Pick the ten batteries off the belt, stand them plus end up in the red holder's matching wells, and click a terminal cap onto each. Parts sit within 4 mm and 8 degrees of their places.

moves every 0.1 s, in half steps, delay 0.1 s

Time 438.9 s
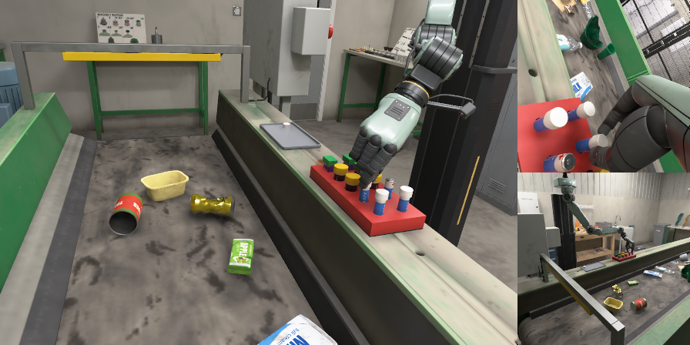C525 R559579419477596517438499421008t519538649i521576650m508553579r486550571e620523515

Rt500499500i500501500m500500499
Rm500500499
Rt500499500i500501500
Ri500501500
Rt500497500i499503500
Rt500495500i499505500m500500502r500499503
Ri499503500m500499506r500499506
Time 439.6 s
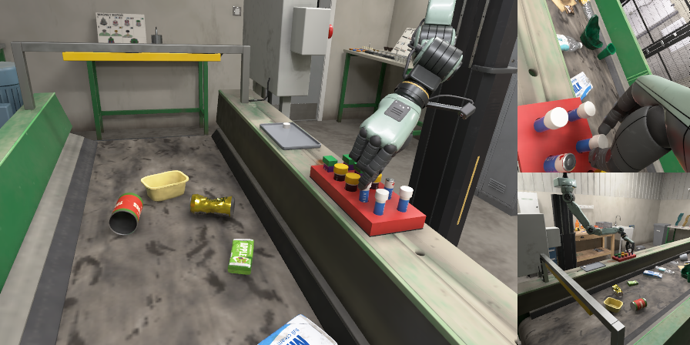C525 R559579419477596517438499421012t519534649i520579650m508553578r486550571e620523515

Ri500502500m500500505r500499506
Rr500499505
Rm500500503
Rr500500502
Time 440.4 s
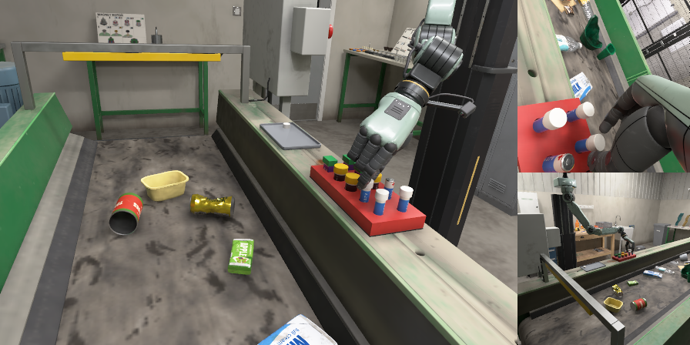C525 R559577419477596517438499421017t519531649i520582650m508552588r486549579e620523516

R500466500
R501470498
R501482498
R500494500
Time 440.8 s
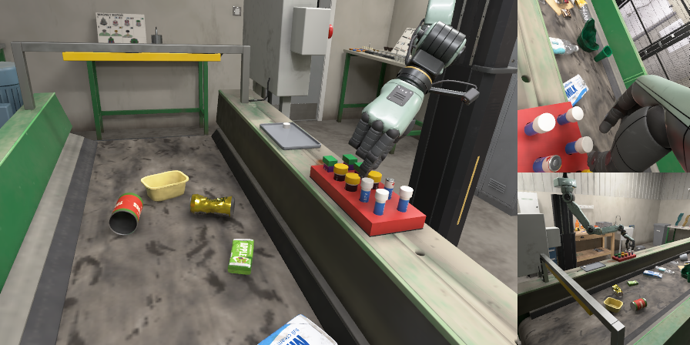C525 R559571419477596516438499421017t519531649i520582650m508552590r486549579e620523515

hold
hold
R495498509i500499500
R490494517
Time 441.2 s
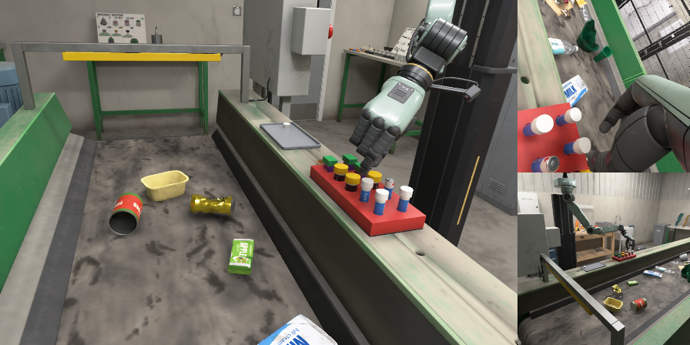C525 R558570420477596517438499421017t519531649i520582650m508552590r486549579e620523516

R481494533501500498500
R474492550502500497500
R468494565500502496500
R465496575500500496500
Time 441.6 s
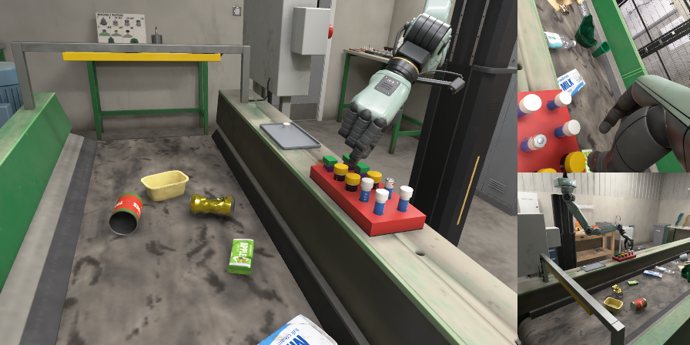C525 R553569430479596517438500422016t519531649i520582650m508552590r486549579e619527523

R464500581500500496500
R466502582500500496500
R469504584502498497500
R473506586502498497500
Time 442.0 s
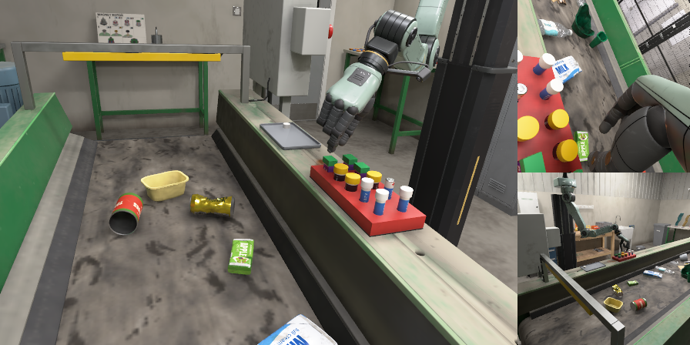C525 R546569448482597517439502421016t519531649i520582650m508552590r486549579e618532535

R477510586501498494500
R480510585
R481510583502500497500
R481510583502498497500
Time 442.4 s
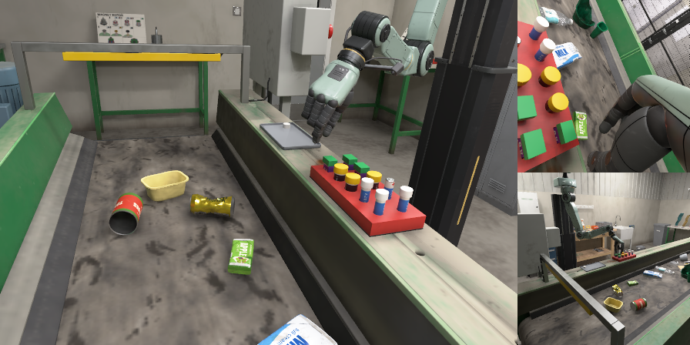C525 R540571470485597516440504420016t519531649i520582650m508552590r486549579e621536546

R481510583499498497500
R484510583499500497500
R486510586
R488512587
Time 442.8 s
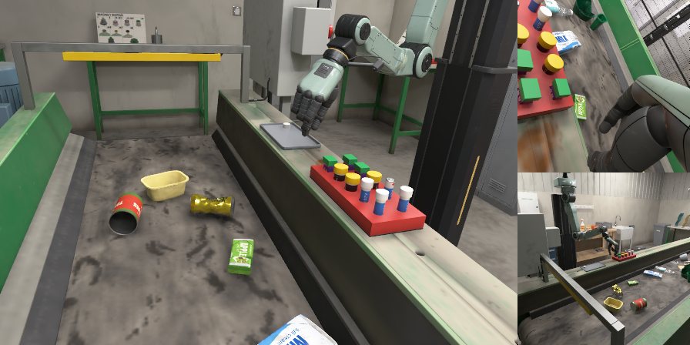C525 R537573486486598516441504419016t519531649i520582650m508552590r486549579e625538555

R490512588
R489510590500502500500
R487510589
R487508589500502500500
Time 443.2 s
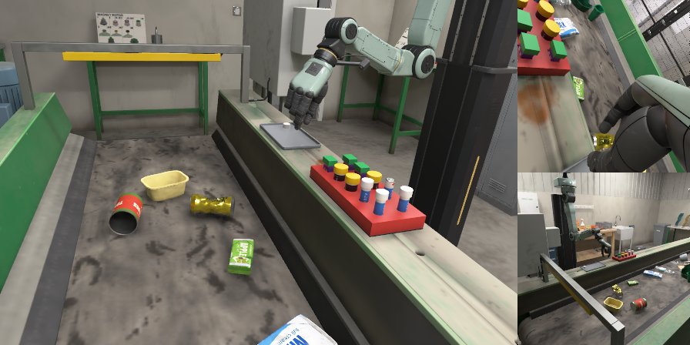C525 R535576506486598515440504420016t519531649i520582650m508552590r486549579e631540563

R488510587499504502500
R491512586501504503500
R493512586501504503500
R494508584500506504500
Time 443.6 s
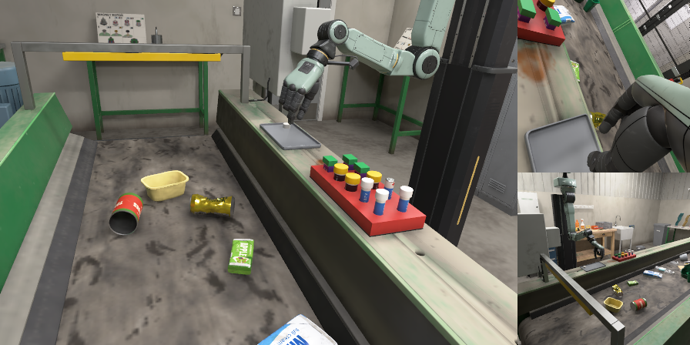C525 R532578526485598514438502421016t519531649i520582650m508552590r486549579e636540567

R493508586502506505500
R492506587502506505500
R497508583502506505500
R498510577502506505500
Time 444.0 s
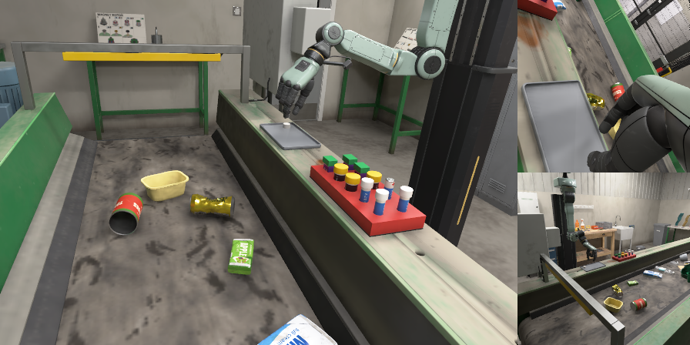C525 R531580545482597514435499424016t519531649i520582650m508552590r486549579e642541569

R497514563503506504500
R496520548503504504500
R498528533501504503500
R499530518
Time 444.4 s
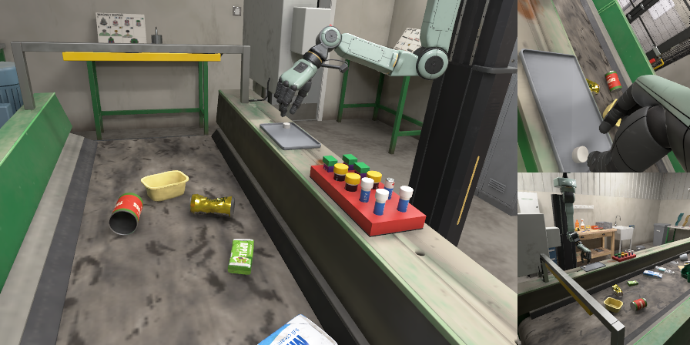C525 R530585557479597515432497427016t519531649i520582650m508552590r486549579e644540569

R501522507
R501514503502500501500
R500506500
hold
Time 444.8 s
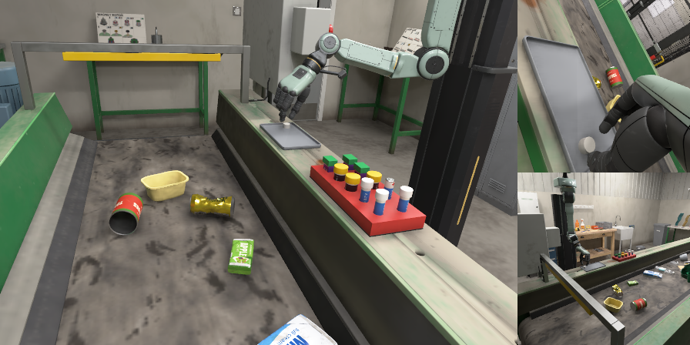C525 R530588557479597515432497427016t519531649i520582650m508552590r486549579e645540569

hold
R500506500
R500512500
R500516500
R500516500
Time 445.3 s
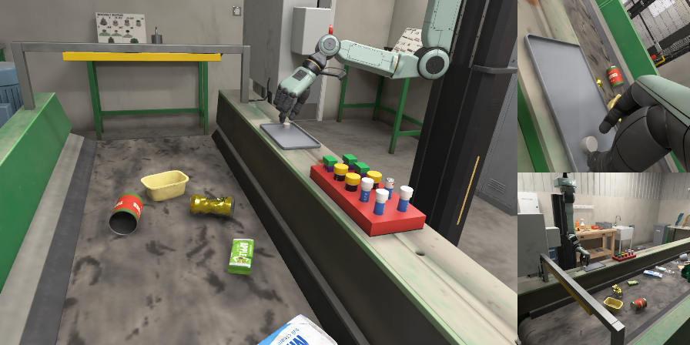C525 R530590558479597515432497427016t519531649i520582650m508552590r486549579e645540569

R501516498
R502514501
R500508500
R500504500
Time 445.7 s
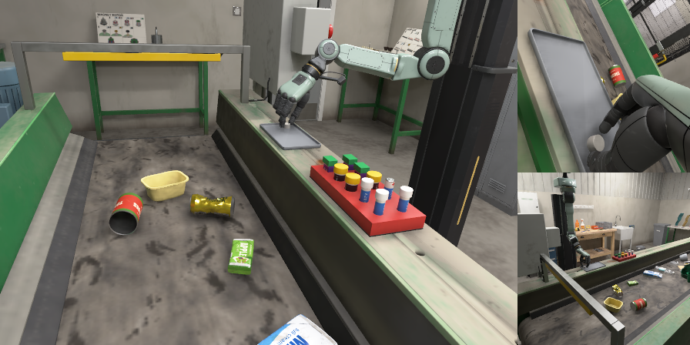C525 R530593558479597515432497427016t519531649i520582650m508552590r486549579e645540569

R500502500
R500504500t501502500i500497500
Rt500505500i500494500
Ri500494500
Rt501505500i501494500
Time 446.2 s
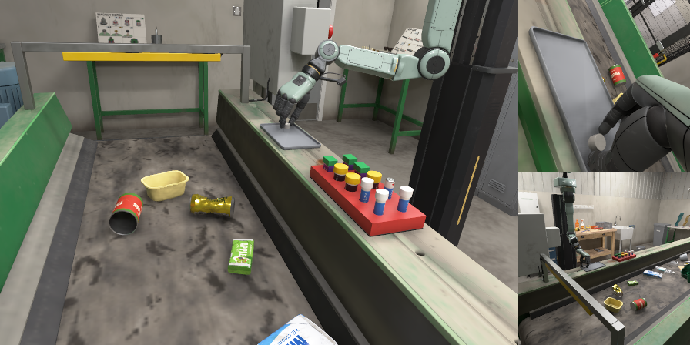C525 R530593558479597516432497427012t519533649i521578650m508552590r486549579e645540569

Rt501505500i501494500
R500502500500500500500t501501500i500498500
Rt502507498i501493498m500500498r500500499
Rt502512497i502488496m500499496r500500496
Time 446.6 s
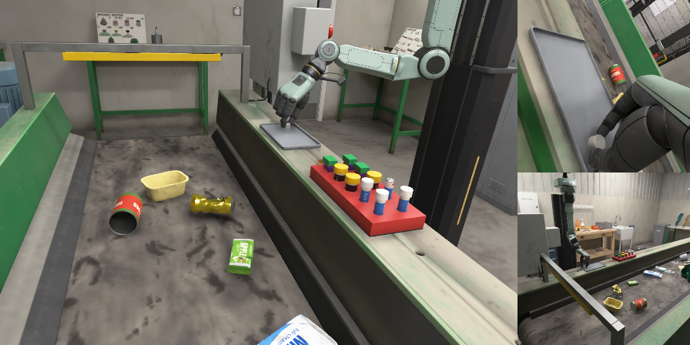C525 R530593558479597516432497427009t518535649i521575651m508552590r486549579e645540569

Rt502516495i502485494
Ri502486495m500500496r500500496
Rt503517495i502485495m500500496r500500497
R498502499t503512497i502490497m500500496r500501497
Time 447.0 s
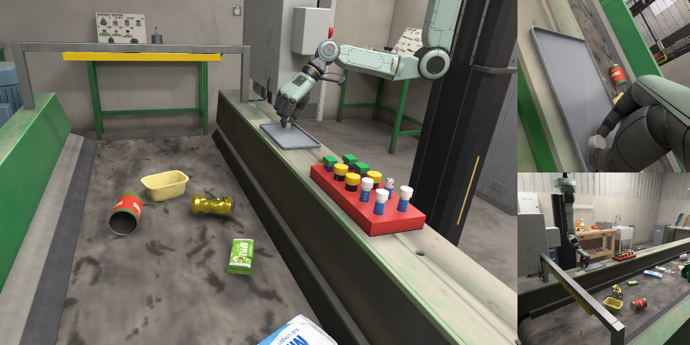C525 R530593558479597516432497427007t518536648i521573650m508552585r486549574e645540569

Rt502508499i501494499m500500496r500501497
Rt502510498i501491498m500500496r500501497
R501498498t502512497i501489497m500500496r500501497
R501494498t503513497i502487496r500501497
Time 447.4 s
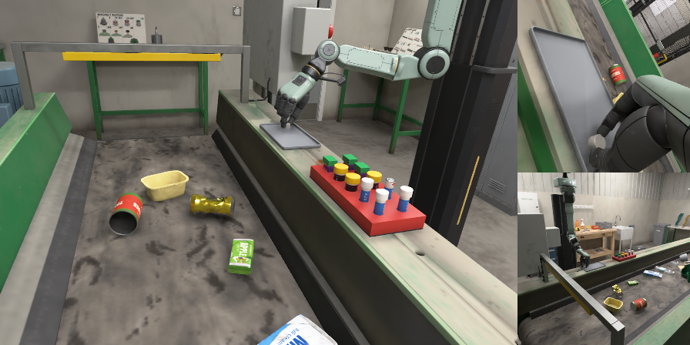C525 R530593557479597516432497427008t518536649i521573650m508552580r486550571e645540569

R501486498t503512497i502489497m500501498
R500480496t502508498i501493498m500501498r500501498
R500474491m500502499r500501499
R501472482499498497500
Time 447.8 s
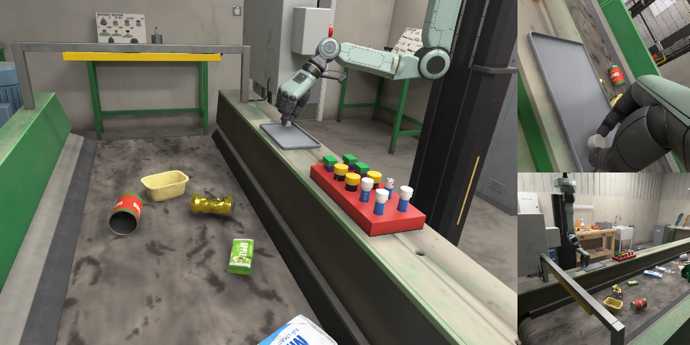C525 R530590557479597516432497427008t519536649i521574650m508553577r486551568e645540569

R503470465499496497500i501492498r500500501
R505472450499496497500
R508472436497494496500
R511474426497494496500
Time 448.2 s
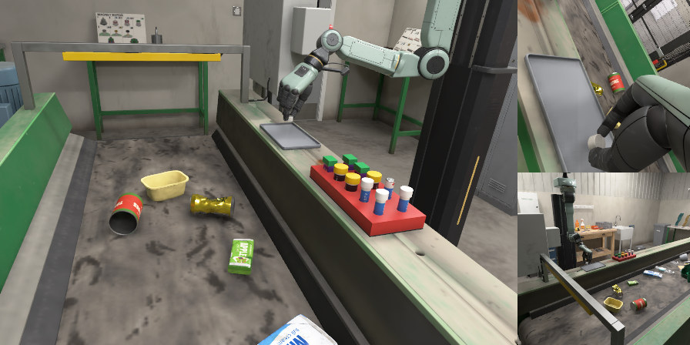C525 R531583548481597515434498425009t519536649i521574651m508554576r486551568e644540569

R513478423497494496500t501508498
R514480421496494495500t501510498i502489497
R515482419496494495500t501511497i502488496r500500499
R515482419497496496500t501513497i502486496m500500499
